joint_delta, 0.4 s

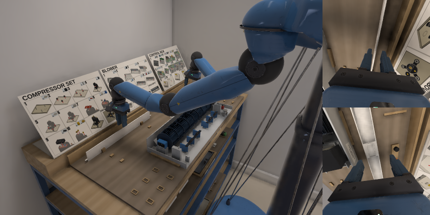R joints 19 29 94 0 -113 69, 580 -389 131, 16 -6 -99, 99 4 15, 75. L joints -2 49 51 0 -100 -88, 697 194 96, 0 0 -100, 100 0 0, 27. Torso joints 666. Base. Camera -6 827 666, 51 -73 -46, -83 -56 -2

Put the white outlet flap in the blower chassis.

R500499501500500500500 L501494492500514499495 B500500500
